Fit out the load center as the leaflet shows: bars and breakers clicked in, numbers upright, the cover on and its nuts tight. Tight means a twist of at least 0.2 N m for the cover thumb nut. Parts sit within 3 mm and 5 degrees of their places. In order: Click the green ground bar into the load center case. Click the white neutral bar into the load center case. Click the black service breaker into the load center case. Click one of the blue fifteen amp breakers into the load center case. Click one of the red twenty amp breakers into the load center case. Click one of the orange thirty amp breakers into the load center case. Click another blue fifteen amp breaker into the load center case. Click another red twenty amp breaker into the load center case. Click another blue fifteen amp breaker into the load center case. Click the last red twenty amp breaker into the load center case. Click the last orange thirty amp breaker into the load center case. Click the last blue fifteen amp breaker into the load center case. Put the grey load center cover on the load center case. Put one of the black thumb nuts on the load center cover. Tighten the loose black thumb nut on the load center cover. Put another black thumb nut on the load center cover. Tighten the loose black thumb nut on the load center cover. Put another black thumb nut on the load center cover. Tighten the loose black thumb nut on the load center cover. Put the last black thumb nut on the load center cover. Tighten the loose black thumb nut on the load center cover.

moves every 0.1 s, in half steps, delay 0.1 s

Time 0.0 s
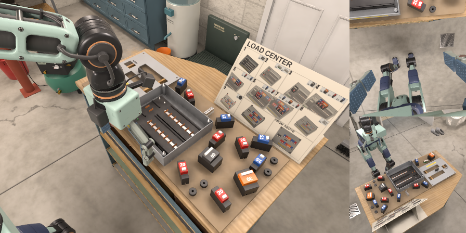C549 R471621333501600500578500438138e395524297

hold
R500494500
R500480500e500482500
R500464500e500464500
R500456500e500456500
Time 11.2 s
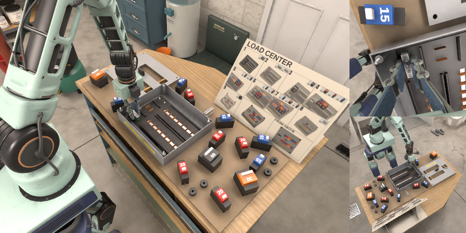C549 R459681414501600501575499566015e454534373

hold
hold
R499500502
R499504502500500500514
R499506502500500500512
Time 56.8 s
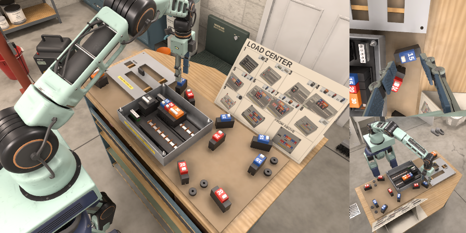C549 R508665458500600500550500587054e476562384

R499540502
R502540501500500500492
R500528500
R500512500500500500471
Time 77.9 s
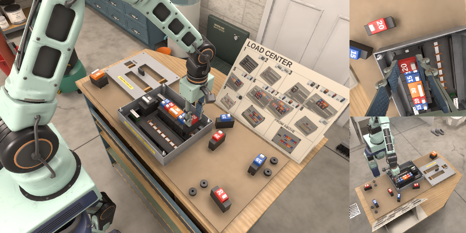C549 R517665391499600501424500435037e463533364

R497530501
R498524499
R500522500
R500518500
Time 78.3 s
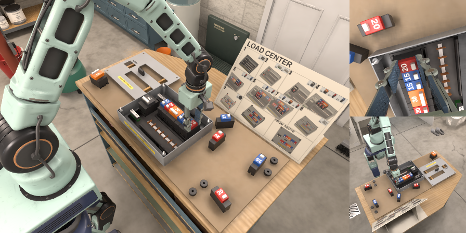C549 R517671391500600501424501434037e465535365

R498516499
hold
hold
R498508499
R498500499
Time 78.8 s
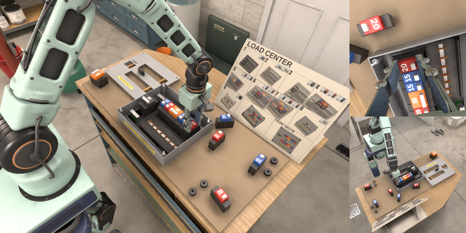C549 R517671391500600501424501434037e465535366

R498498499
hold
hold
R500500500
R500504500500500500514
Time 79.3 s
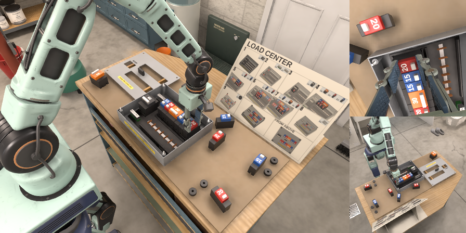C549 R517671391500600501424501434037e465535366

R500504500500500500512
hold
hold
R500500500
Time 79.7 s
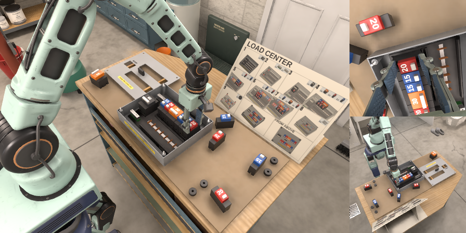C549 R517672391500600501424501434049e465535366

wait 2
R500482500
R503460499500500500505
R517444493
R538444486500498500500
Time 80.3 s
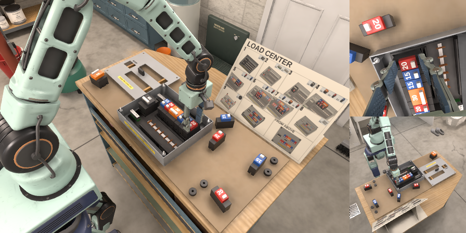C549 R517666391500600501424501434053e463532363

R564464476499496502500
R581488469497496501500
R581504469497496501500
R570512472500496500500
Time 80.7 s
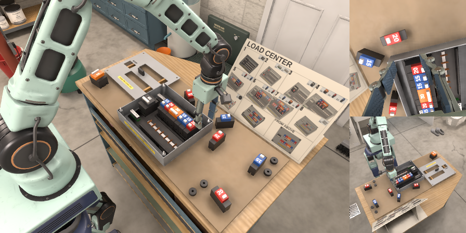C549 R532659386500600500426500432054e470535361

R546524480500496500500
R522532491
R507522499
hold
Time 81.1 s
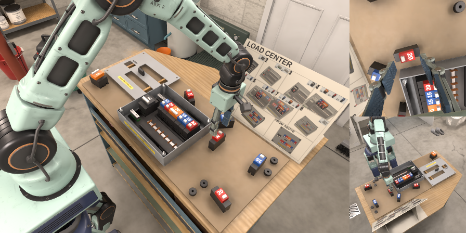C549 R540664382499600500428499431054e475540361

hold
R500500500
R500504500
R501516498
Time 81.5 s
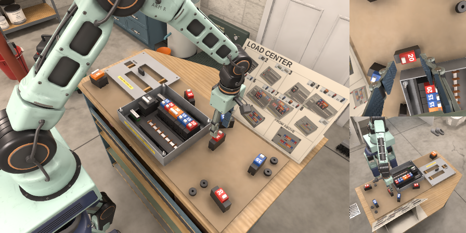C549 R540665382500600500428500431054e476540361

R499530497
R499540497
R500542500501500498492
R500528500
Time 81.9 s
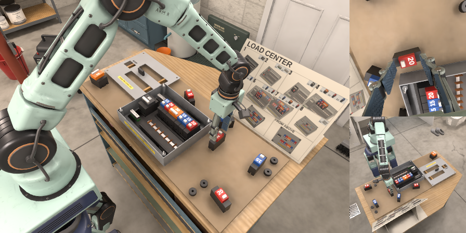C549 R540670382499600500428499431054e478543362

R500512500500500500474
hold
R500502500
hold
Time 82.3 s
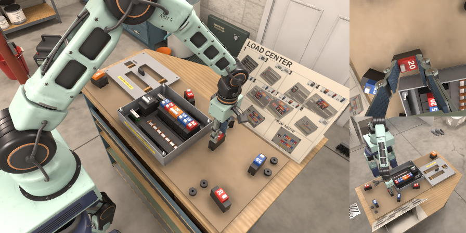C549 R541674382500600500428500431037e479545363

hold
R500480500
R500454500
R499420502
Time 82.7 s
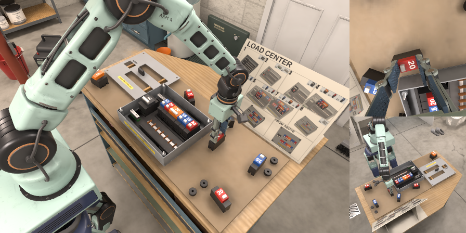C549 R541672382500600500428500431037e477542362

R496402503500494500500
R478406509500464500500
R455426518499430502500
R438456525499408502500
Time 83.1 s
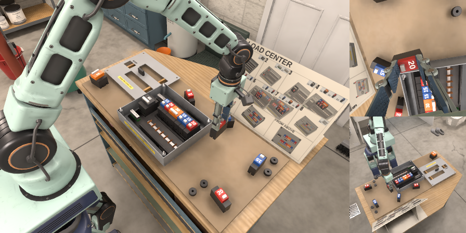C549 R538654383500600500436500423037e471534358

R428484527499400502500
R426498528502398501500
R423498529502396501500
R423498529499396502500
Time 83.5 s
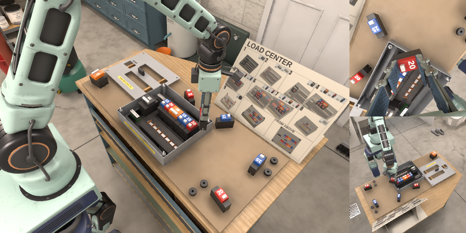C549 R521649389501600500515500401037e461525351

R425500529499398502500
R423500529501398503500
R423498529501398503500
R423498529499396502500
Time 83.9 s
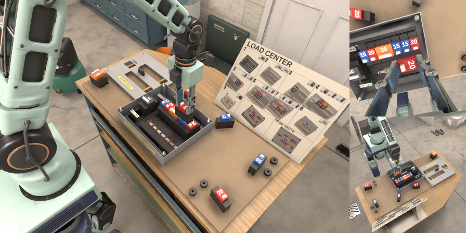C549 R504649395501600500580500440037e455522348

R425500529499396502500
R426500528501398503500
R425500529501398503500
R423504529501402503500
